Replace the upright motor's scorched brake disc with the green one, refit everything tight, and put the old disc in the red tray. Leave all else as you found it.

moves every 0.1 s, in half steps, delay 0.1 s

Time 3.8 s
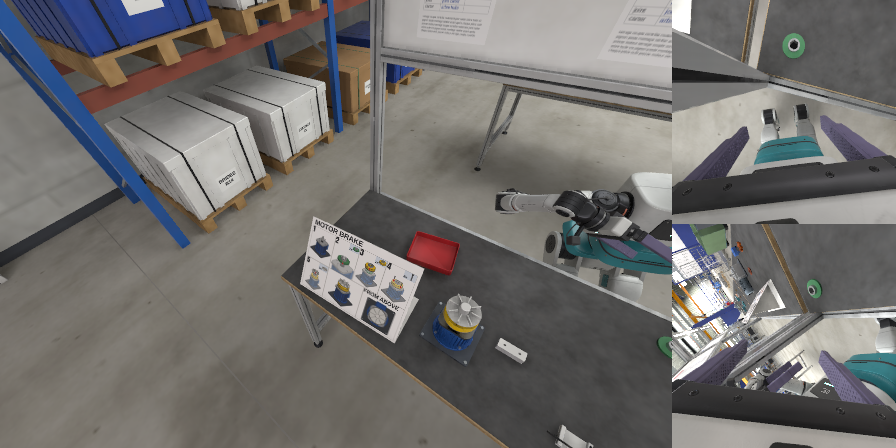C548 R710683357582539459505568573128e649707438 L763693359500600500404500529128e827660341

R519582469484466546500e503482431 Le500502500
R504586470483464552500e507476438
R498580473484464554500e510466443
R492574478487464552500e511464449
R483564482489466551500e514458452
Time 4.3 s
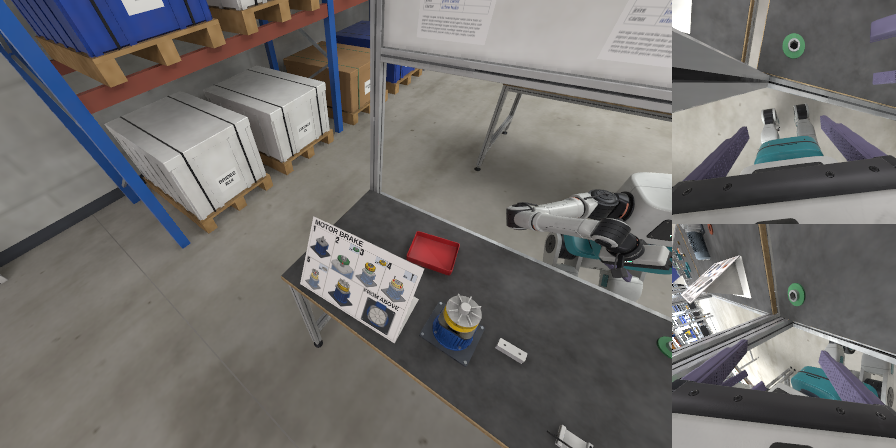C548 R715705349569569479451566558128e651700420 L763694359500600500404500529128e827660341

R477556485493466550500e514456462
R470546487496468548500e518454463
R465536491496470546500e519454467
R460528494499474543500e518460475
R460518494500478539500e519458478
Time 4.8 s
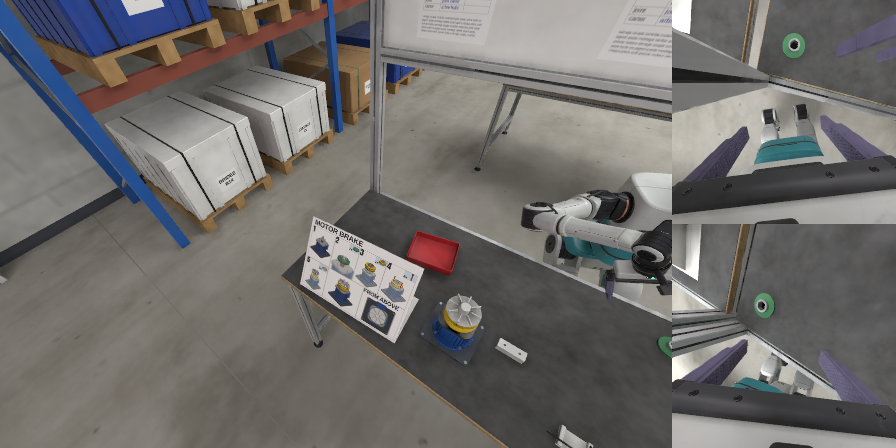C548 R707718346536593493413536532128e656688411 L763693359500600500404500529128e827660341

R460512496503480535500e518462483
R462506498503484531500e515470487
R465502499502486527500e514472491
R471498500502488521500e511474494
R480496500503492517500e509480496
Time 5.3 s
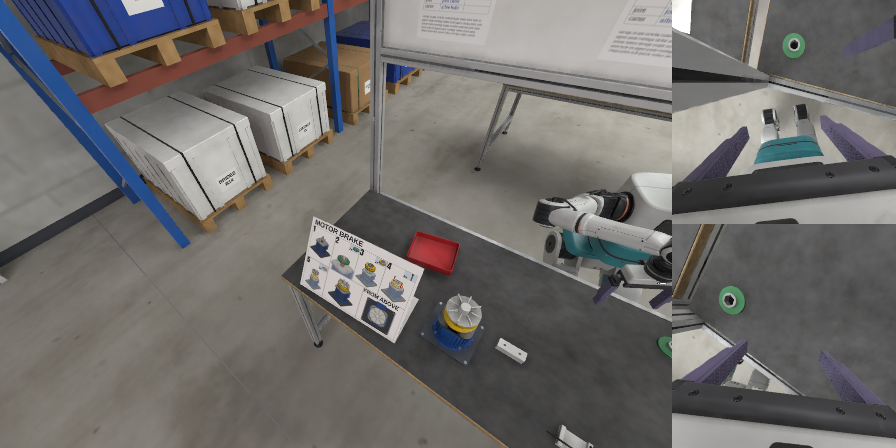C548 R697720345509600498402509518128e659681408 L763693359500600500404500529128e827660341

R484498501501494513500e507488495
R492500500e504494499
R498500500502500502500
hold
R500500500500500500500
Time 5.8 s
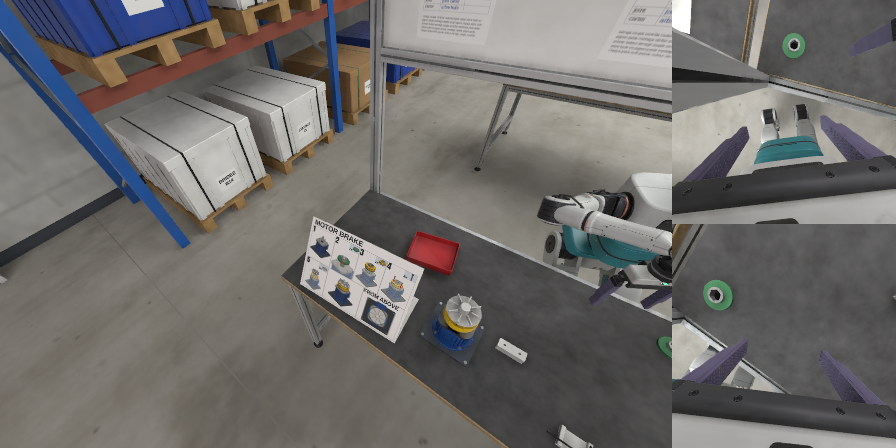C548 R694719345500600500401500513128e661678407 L763693359500600500404500529128e827660341

hold
R502500498500500500460
R512502492500500500460
R526508485500500500460
R545514471
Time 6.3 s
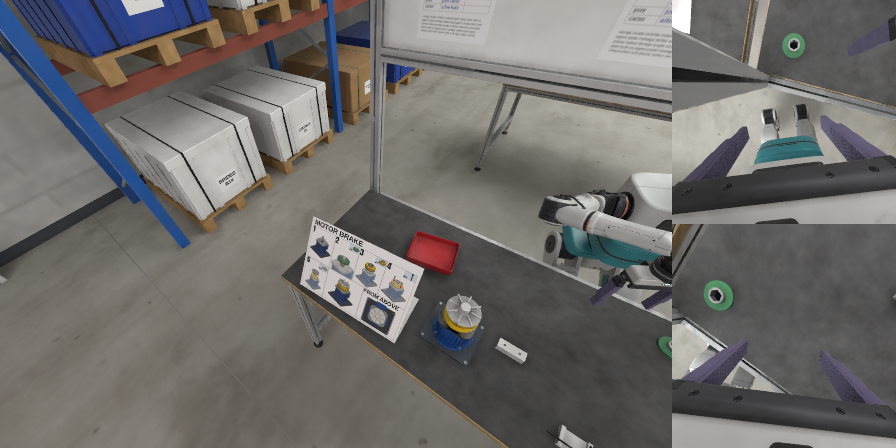C548 R696720344500600500401500513128e662678405 L763693359500600500404500529128e827660341

R564518459500500500460
R578522451498500500460
R585524449498500500464e548490439
R585524447e554492438
R585524447e556500440
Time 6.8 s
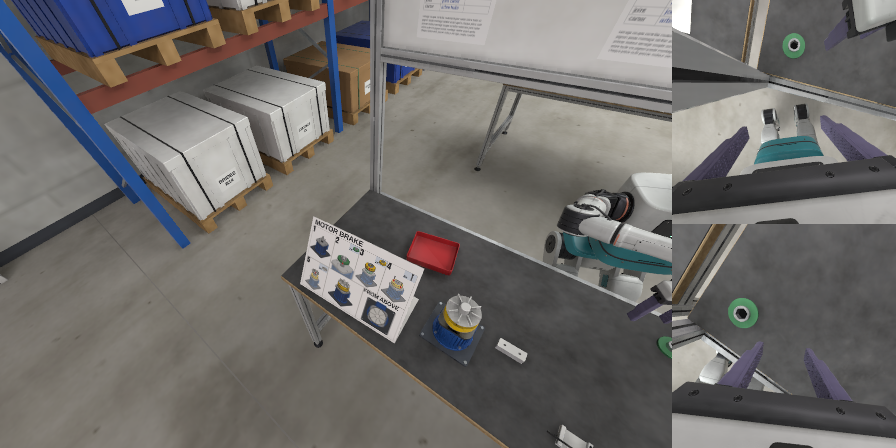C548 R715725331499600500401499513053e674675388 L763693359500600500404500529128e827660341

R578524449e557502445
R571520454e555500454
R552516466
R533510478498500498500
R514504491
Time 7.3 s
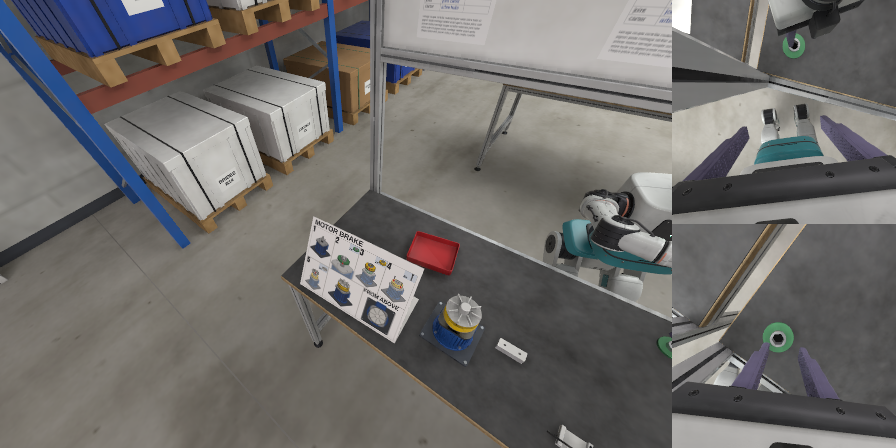C548 R734731320500600501401500513052e688676377 L763693359500600500404500529128e827660341

hold
hold
hold
R500508500
R502522500
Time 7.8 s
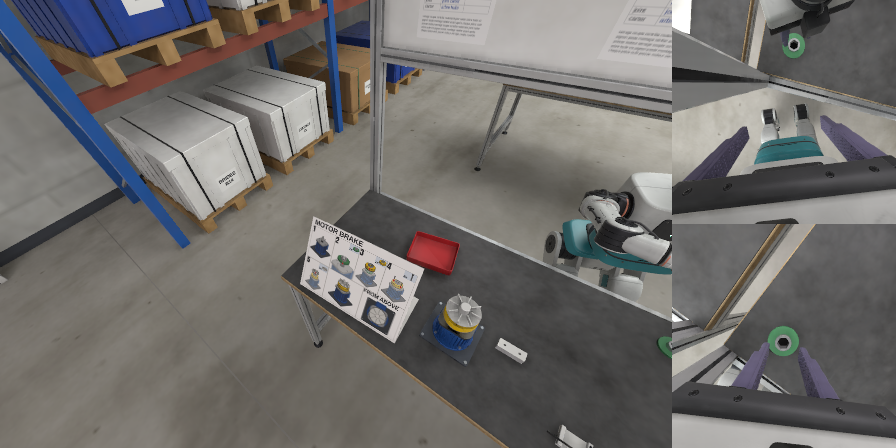C548 R735731319501600500401501513052e688677377 L763693359500600500404500529128e827660341

R502538500
R500550500
R500550500500500502500
R502542502
R502532500
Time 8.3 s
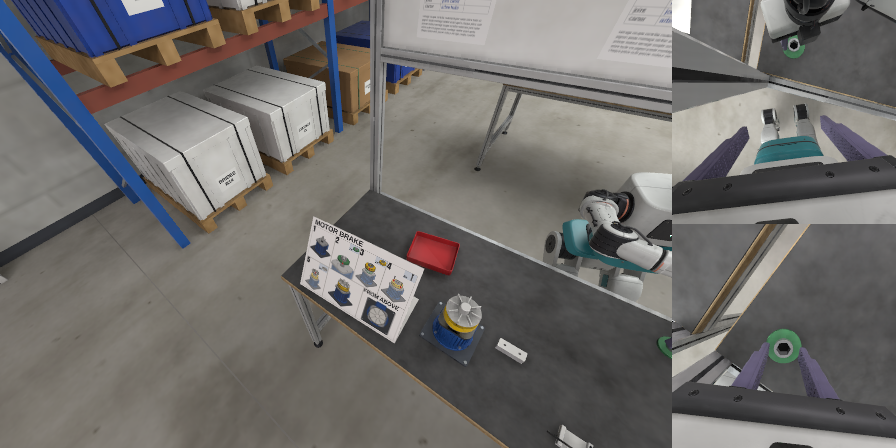C548 R735743319500600500401500513052e686682376 L763693359500600500404500529128e827660341

R500524500
R500514500
hold
hold
R500502500500500500460
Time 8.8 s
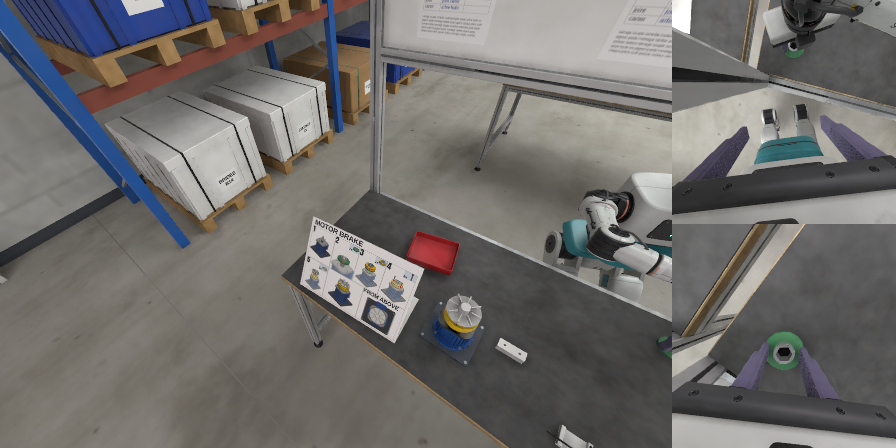C548 R735747319500600500401500513052e685683375 L763693359500600500404500529128e827660341

R500502500500500500460
R500502500500500500460
R500502500500500500461
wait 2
R500488500
R498470502
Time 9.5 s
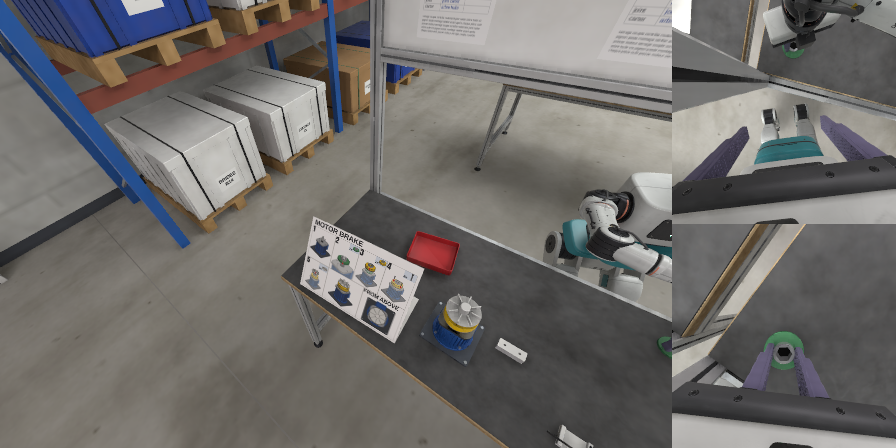C548 R735747319500600500401500513036e685683375 L763693359500600500404500529128e827660341

R491448504500504500500
R478438510500508500500
R448446522500516500500e472472535
R423462533500526500500e450480551
R412470540500530500500e443490557
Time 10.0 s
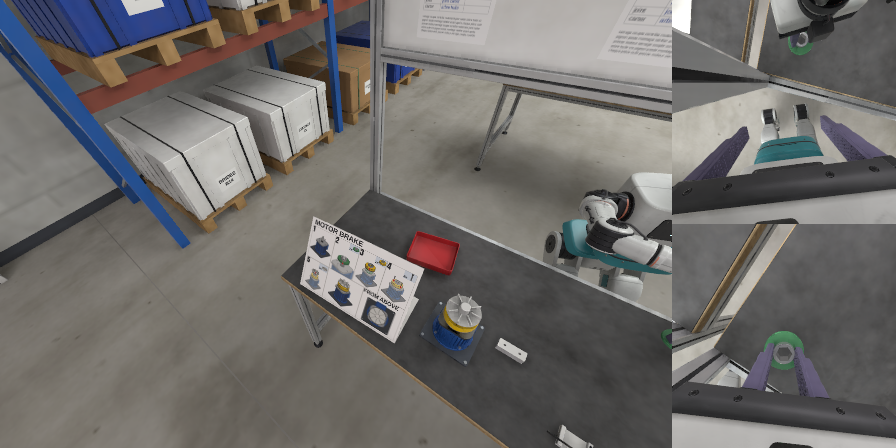C548 R729735322500600500402500520036e682678380 L763693359500600500404500529128e827660341

R411474542502532500500e447494558
R417476544502534500500
R425476545502538500500
R438478550500542500500
R449480555500546500500
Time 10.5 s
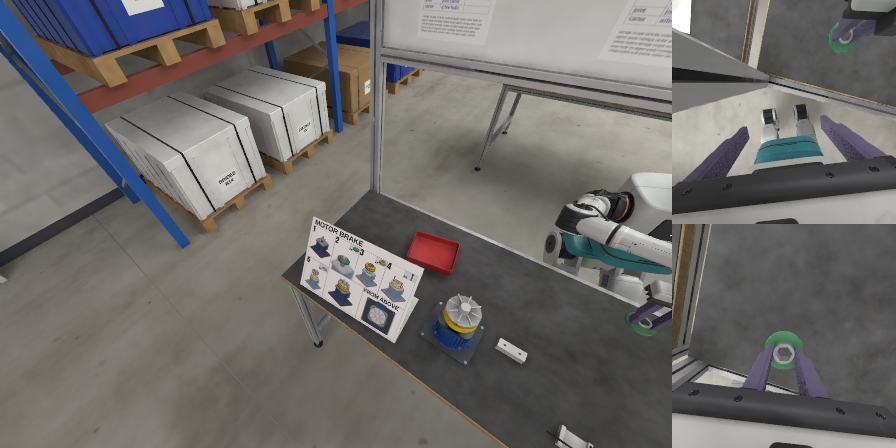C548 R704727335500600499416501554036e665677400 L763693359500600500404500529128e827660341

R461482559502550500500
R470484563502554500500e475496558
R478484565502558500500e480494557
R484484566502560500500e482498554
R488486567502560500500e482504555
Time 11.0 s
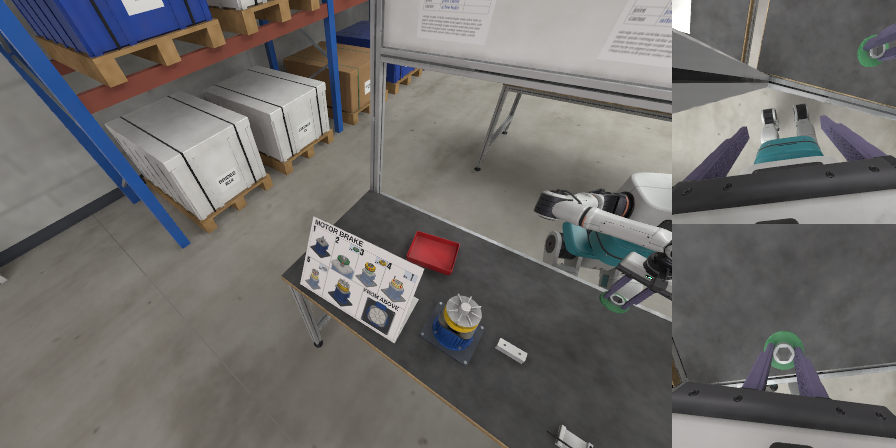C548 R696722350500600499448501586036e659676413 L763693359500600500404500529128e827660341

R488486567500560498500e484506556
R487486563500558498500
R488488557502552498500
R491492543502538500500
R497494526502524500500
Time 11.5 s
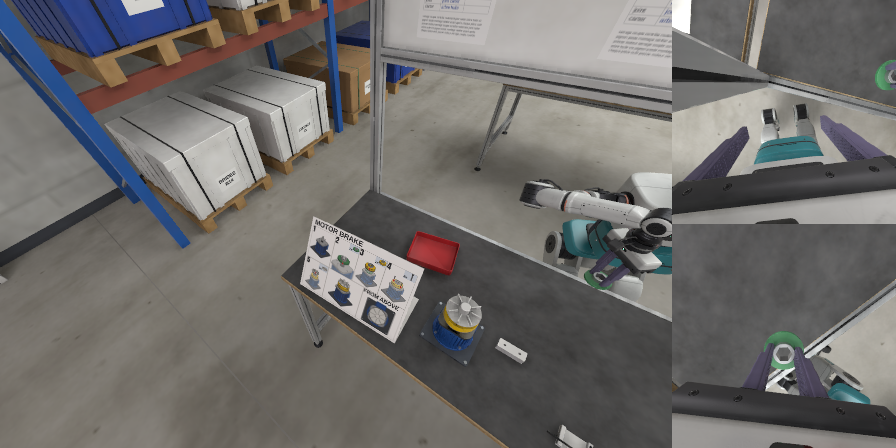C548 R692719369500600499505501600036e655679429 L763693359500600500404500529128e827660341

R499496512
R500498502500502500500
hold
hold
R500500500 B499500499
B495500493
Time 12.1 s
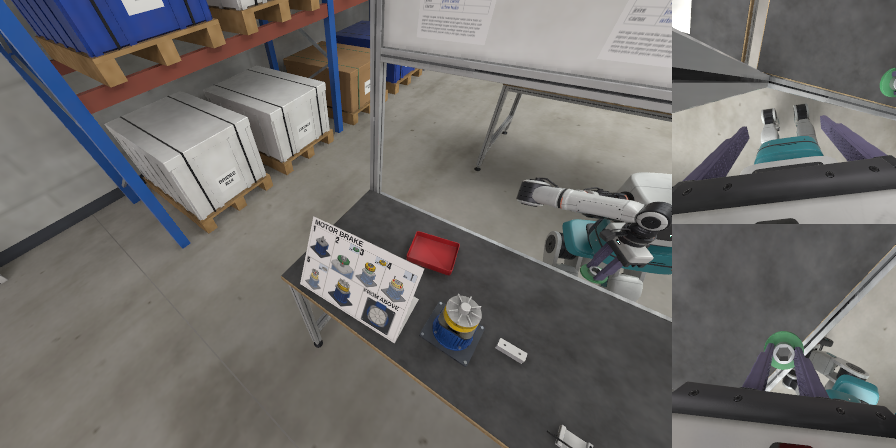C548 R692718371500600500512500599036e655679431 L763693359500600500404500529128e827660341

B487500482
B478501468
R499498504 B469501456
B462502445
R499498504500502500500 B456502437
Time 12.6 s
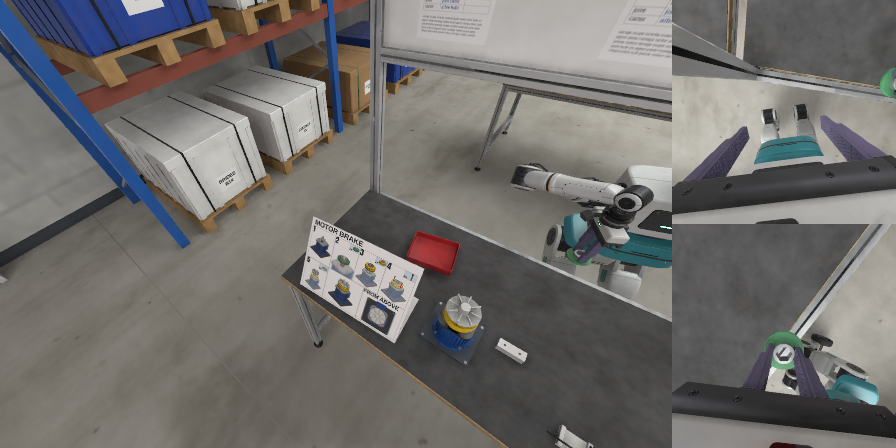C548 R689718398500600500525500597036e660679461 L758693376500600500409500542128e819660349

L500500502 B452503431
B449503427
B449504426
B450504428
B452503432
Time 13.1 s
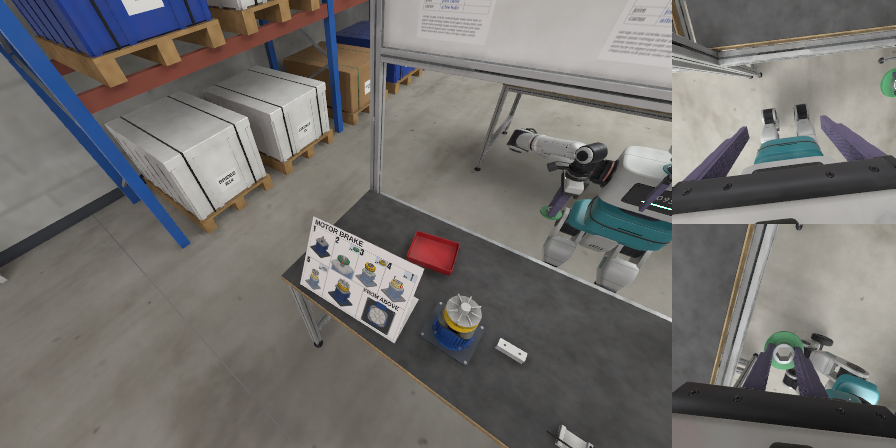C548 R696718452500600500552500586036e685680520 L755693412500600500424500565128e807660369

B457502438
B463502446
B470502456
B478501468
R498500498 B487500481
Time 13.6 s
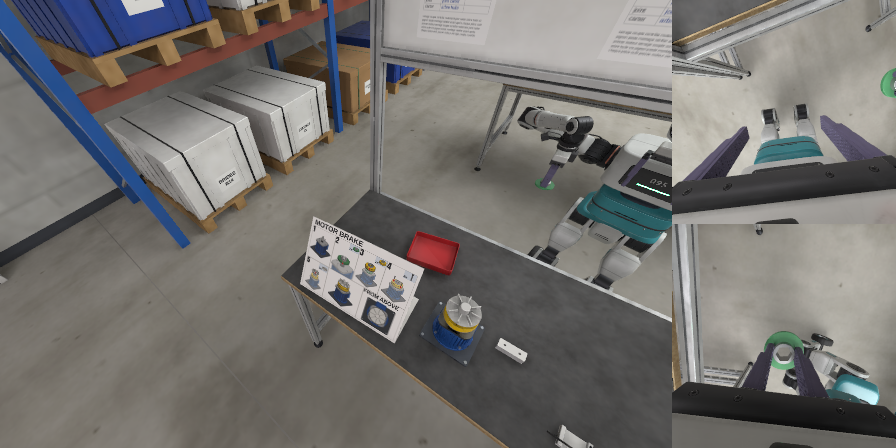C548 R709718487500600499567501574036e712680556 L760693436500600500438500579128e803660384

R499502496 L498500498
R499502496 B503500496
B507500490
B509500482
B511500475
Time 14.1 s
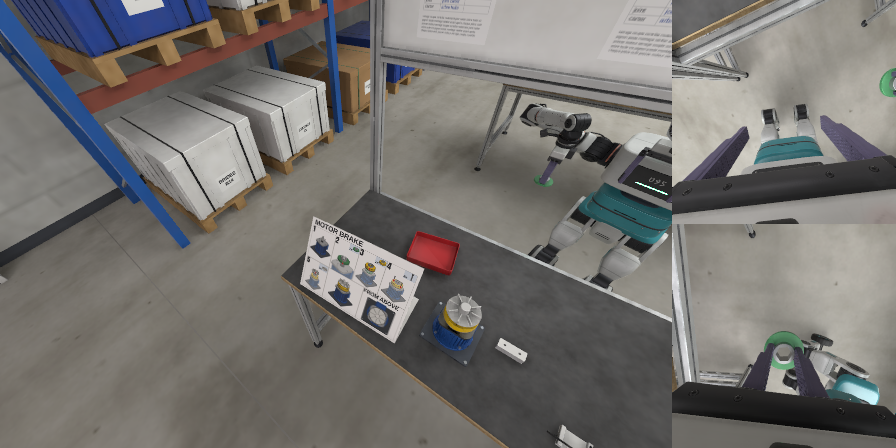C548 R708718490500600500570500571036e714679559 L757693437500600500441500581128e798660384

B514499468
B517499462
R500500502 B521499457
B523499451
B526499445
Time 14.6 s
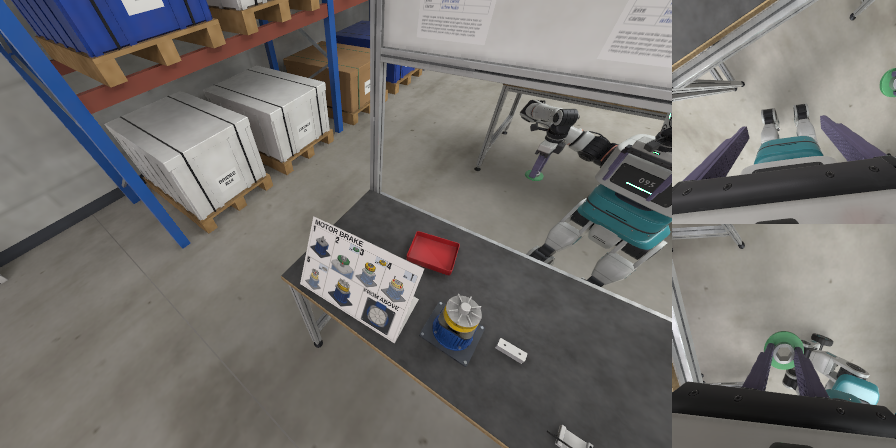C548 R702718502500600500580500560036e719679570 L743693442500600500454500589128e775660384

B528499440
B531498436
B532498432
R500500502 B534498428
L500500502 B536497425
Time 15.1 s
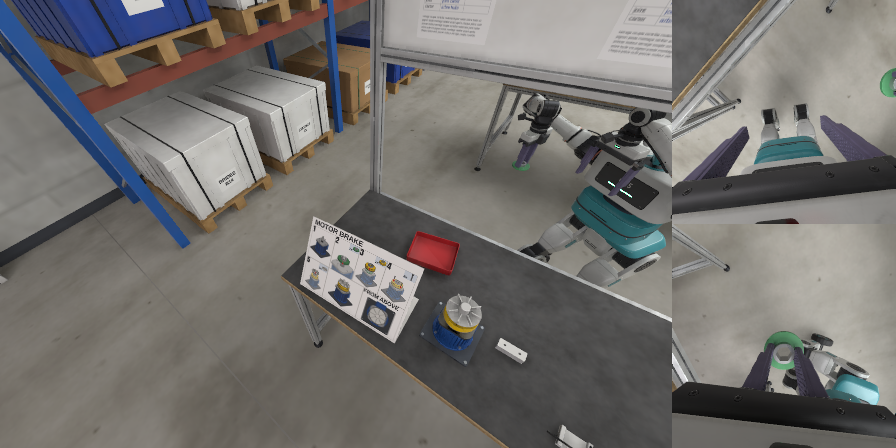C548 R697718523500600500593500538036e730680584 L721693455500600500478500598128e737660390

B537497422
B538497420
B538497419
B539497418
B539497417
